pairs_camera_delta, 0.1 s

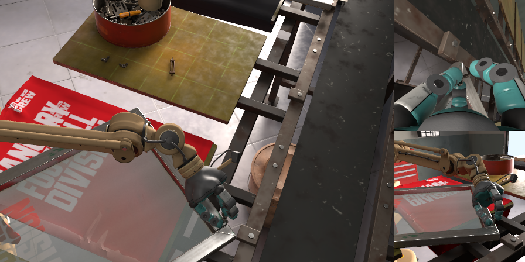R 66 192 1030, 59 80 9, -39 38 -84, 20, tips 0 -7 117, 24 14 120, -23 13 125. Camera 1001, 6 -58 -81

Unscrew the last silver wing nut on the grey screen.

position x=+0 y=-1 z=+0 rotation rx=+0.1 ry=+0.0 rz=-0.1 grip=+10 thumb thumb_x=+0 thumb_y=-10 thumb_z=+3 index index_x=+0 index_y=+0 index_z=+0 middle middle_x=-6 middle_y=+4 middle_z=+1
